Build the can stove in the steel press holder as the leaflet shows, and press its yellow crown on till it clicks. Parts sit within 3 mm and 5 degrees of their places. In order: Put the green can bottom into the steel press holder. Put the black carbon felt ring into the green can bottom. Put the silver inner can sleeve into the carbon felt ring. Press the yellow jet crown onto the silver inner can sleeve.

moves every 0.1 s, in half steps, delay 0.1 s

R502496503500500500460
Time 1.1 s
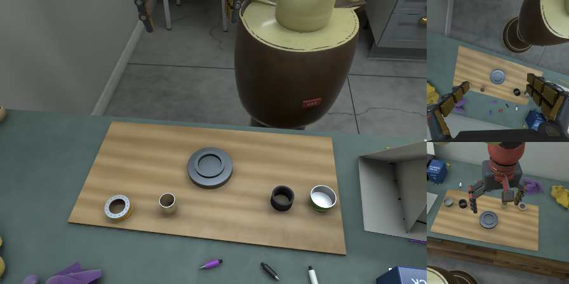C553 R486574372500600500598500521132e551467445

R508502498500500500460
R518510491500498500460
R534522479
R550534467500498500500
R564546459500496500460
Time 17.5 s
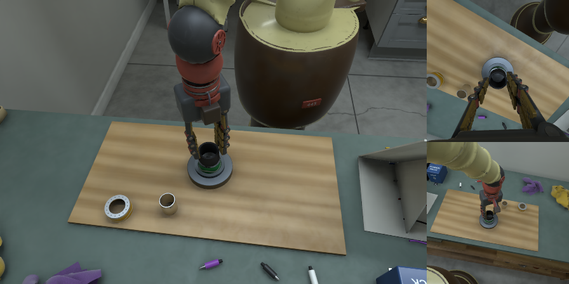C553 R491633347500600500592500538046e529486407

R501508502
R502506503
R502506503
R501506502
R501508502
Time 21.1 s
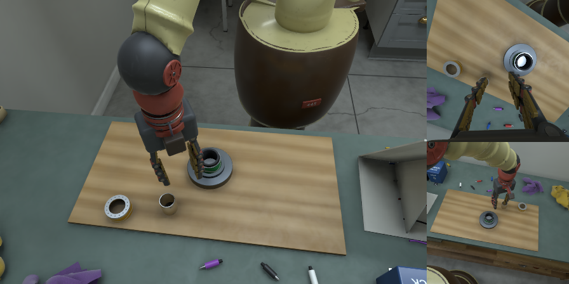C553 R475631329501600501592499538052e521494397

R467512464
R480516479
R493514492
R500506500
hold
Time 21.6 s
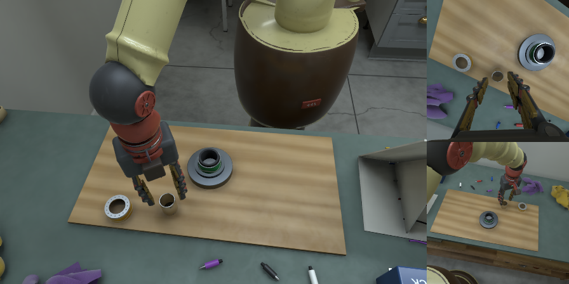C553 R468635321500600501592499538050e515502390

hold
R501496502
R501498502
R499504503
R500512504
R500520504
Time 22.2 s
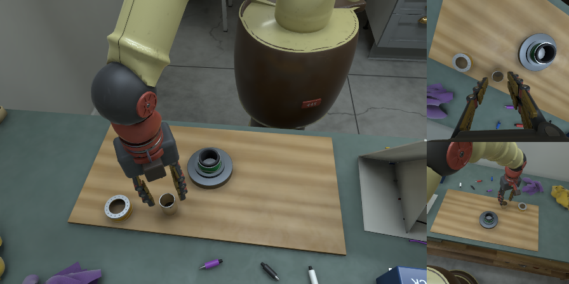C553 R468636321500600500592500538050e515502390

R502522503
R502518503
R501508502498500501477
R501502502
R502498503
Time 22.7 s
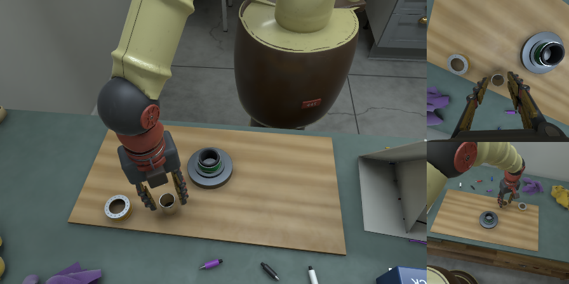C553 R468642321500600500592500538050e514505388

R502498503
hold
hold
hold
hold
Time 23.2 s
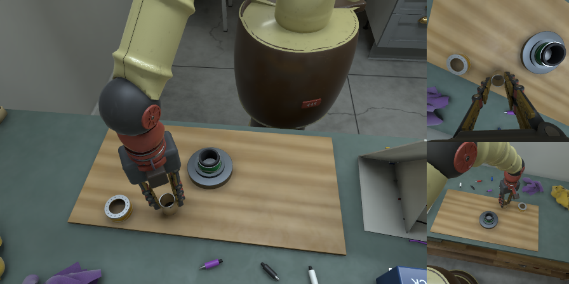C553 R468642321500600500592500538034e514505388

R502484503
R503468505500500500490
R515450517
R530440533
R546440552
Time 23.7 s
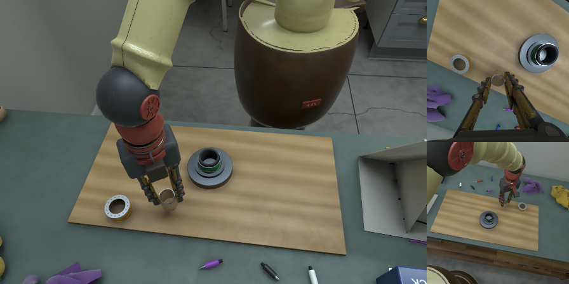C553 R469637323500600500592500538033e516501391

R557450566
R560464571
R559476570
R552486559
R545494550
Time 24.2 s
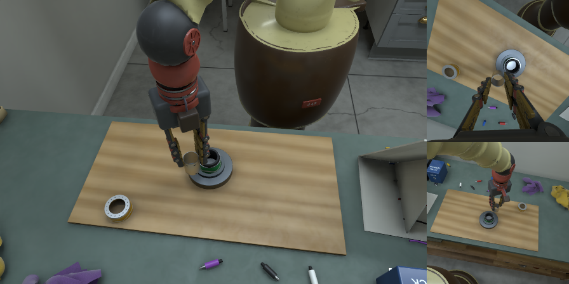C553 R483625339499600499592501538033e527487406

R530500533
R517502520
R509502511
hold
R502496503
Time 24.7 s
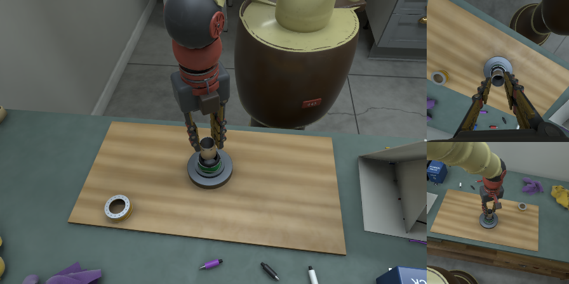C553 R490626347500600500592500538033e531484411

hold
hold
hold
R501500502
R500504500
R500508500
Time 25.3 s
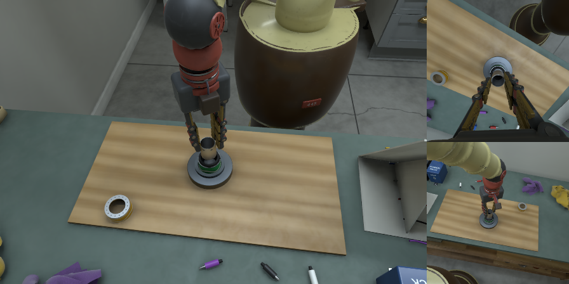C553 R491626347500600500592500538033e531484411

R501508502
R502508503
R502506503
R501506502
R501508502
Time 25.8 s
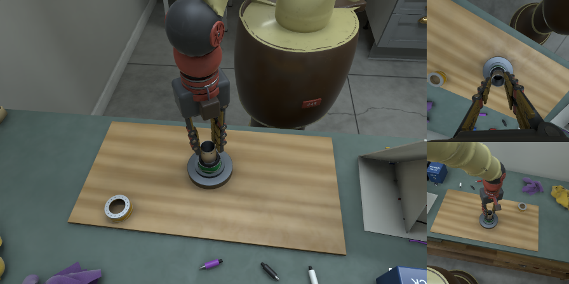C553 R490629347500600500592500538033e530485409

R501508502
R501506502
R501506502
R502508503
R502508503
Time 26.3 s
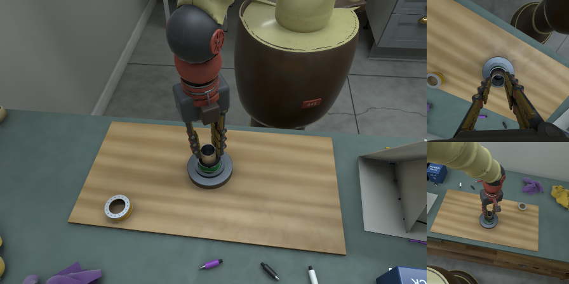C553 R490632346500600500592500538033e529487407

R502508503
R501508502
R501508502
R502508503
R502508503
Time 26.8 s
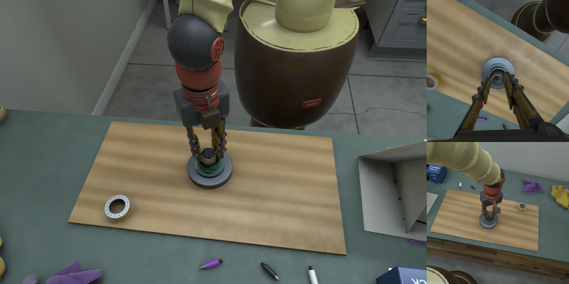C553 R490635346500600500592500538033e528488406

R502506503
R501504502
R501502502
R502496503
hold
R501496502
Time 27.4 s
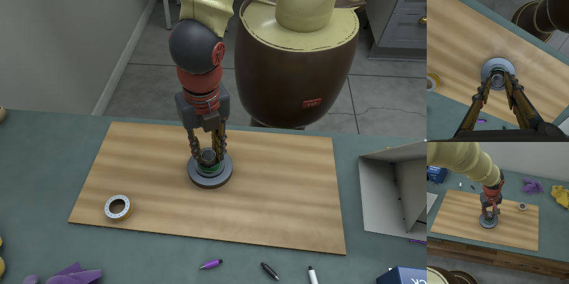C553 R491637347500600500592500538033e528489405

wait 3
R502496503500500500515
R501496502500500500512
hold
hold
R502498503
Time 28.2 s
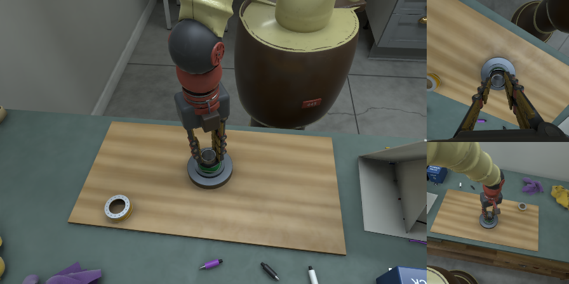C553 R490637346500600500592500538033e528489405

hold
hold
hold
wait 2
R498482501500500500527
R491468496
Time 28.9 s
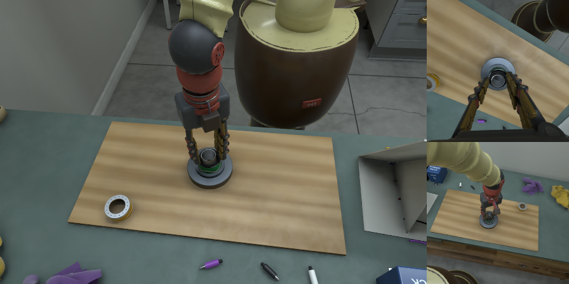C553 R490637346500600500592500538045e528489405

R464466482
R434476468
R411488454
R403502451
R403510451
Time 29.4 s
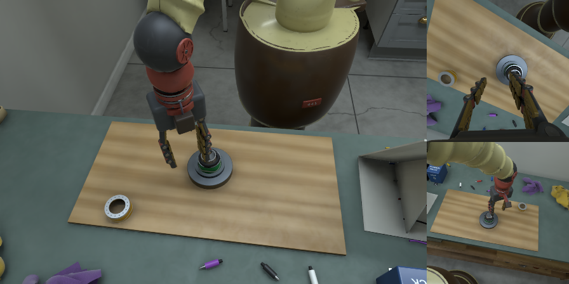C553 R477631340501600501592499538062e522491402

R404512453
R404514453
R409518455
R421520462
R436520468
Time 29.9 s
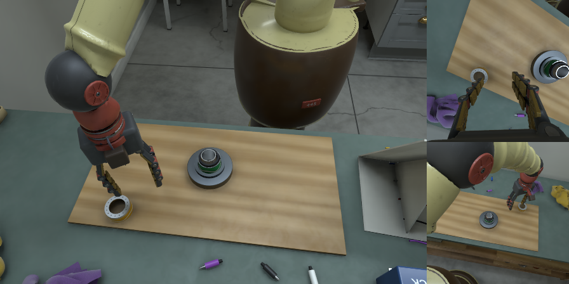C553 R450636326501600501592498538072e506507391

R458516481
R477510488
R491502496
hold
hold
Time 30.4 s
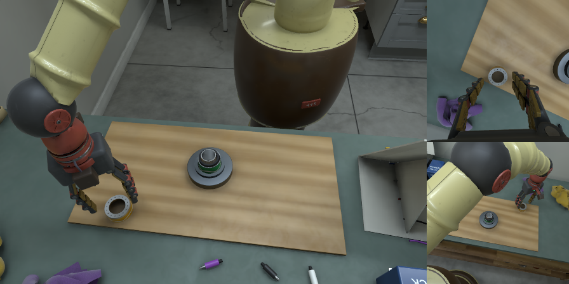C553 R439640321501600501592499538072e499516387

R504498502498500501500
hold
hold
R501506502
R502518503
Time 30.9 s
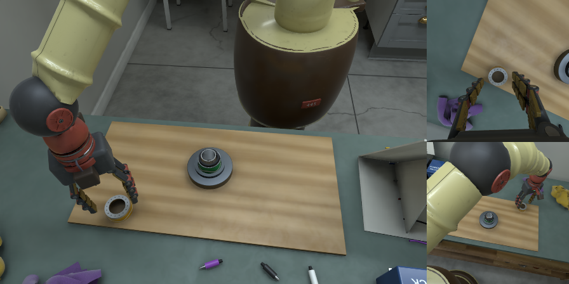C553 R439641321500600500592500538072e499515387

R502528503
R502528503
R502522503
R502512503498500501474
R501504502
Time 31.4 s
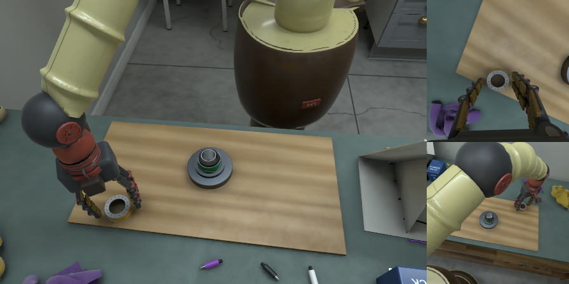C553 R439648321500600500592500538072e498519386

hold
hold
hold
hold
R502496503
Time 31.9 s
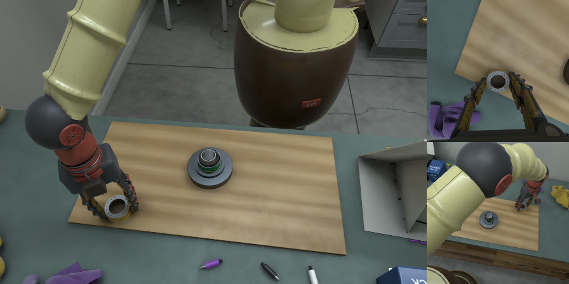C553 R439649321500600500592500538057e498520386

hold
hold
hold
R502484503
R505470504
R522454513
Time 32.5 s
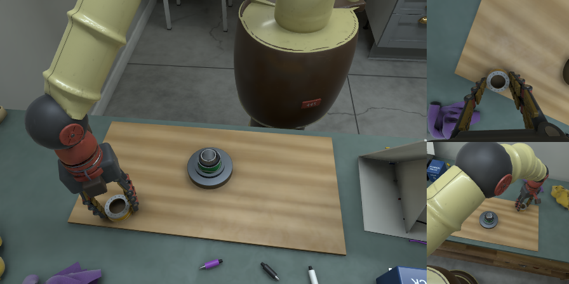C553 R440648321500600500592500538056e498519386

R545446524
R566446535
R580454543
R586466546
R587474548
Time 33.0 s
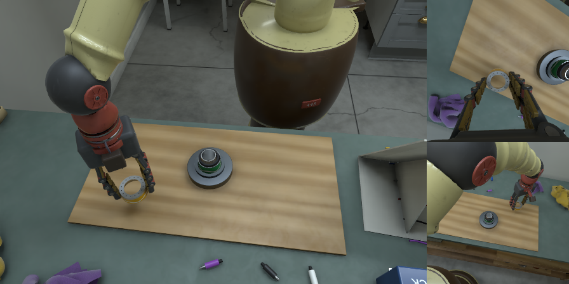C553 R453636327499600499592501538056e508504393

R587478548
R589480546
R589484546
R586490546
R572494538
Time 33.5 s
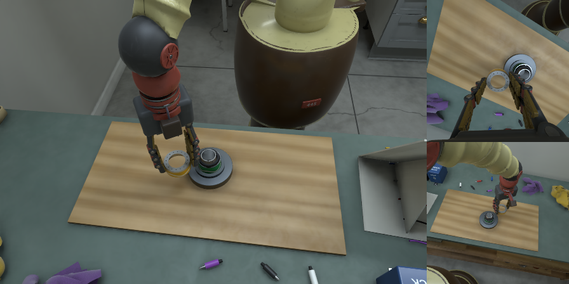C553 R476631339499600499592501538056e523491403

R556498531
R539500521
R524502513
R511500507502500499500
hold
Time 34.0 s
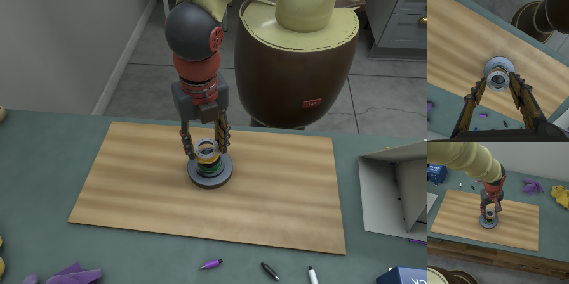C553 R490631346500600499592501538056e530487408

R502498503
hold
R502496503
hold
hold
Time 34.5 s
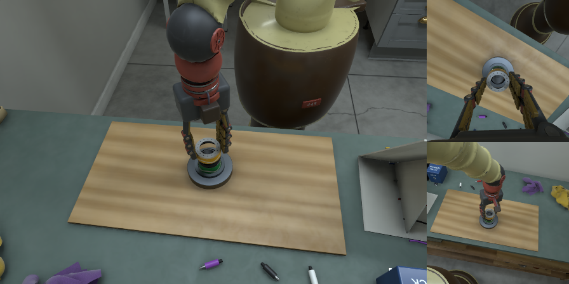C553 R490631347500600500592500538056e530487408

R501496502
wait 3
R501500502
R501504502
R503506501
R503506501
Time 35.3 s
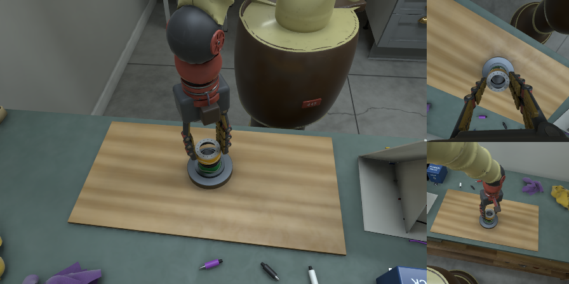C553 R490632346500600500592500538056e529487408

R502506503
R500506504
R502506503
R501508502
R501508502
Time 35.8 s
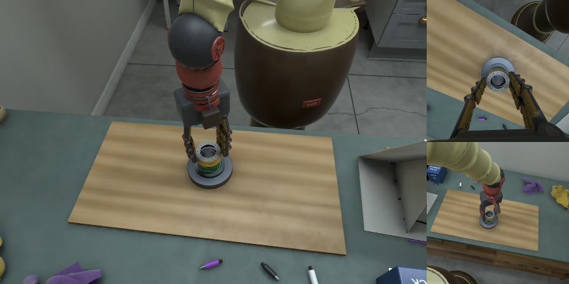C553 R491635346500600500592500538056e529488406

R501506502
R501506502
R502506503
R502506503
R502510503
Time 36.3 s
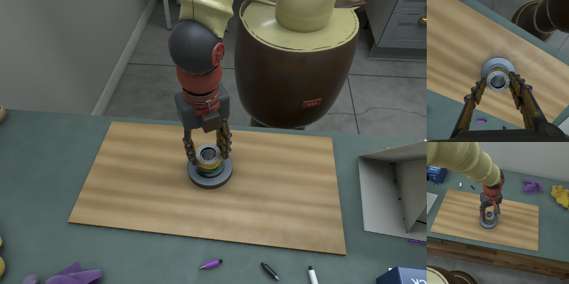C553 R490637346500600500592500538056e528489405

R501496502
hold
hold
hold
hold
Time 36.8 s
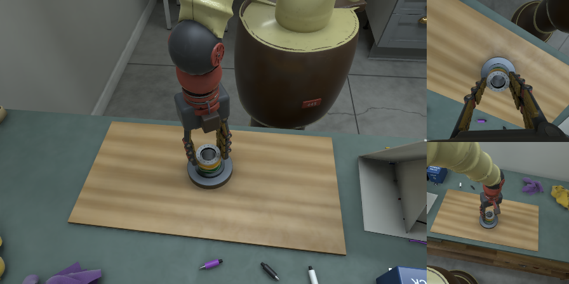C553 R490637346500600500592500538056e528489405

hold
R502494503
R502492503
R502492503
hold
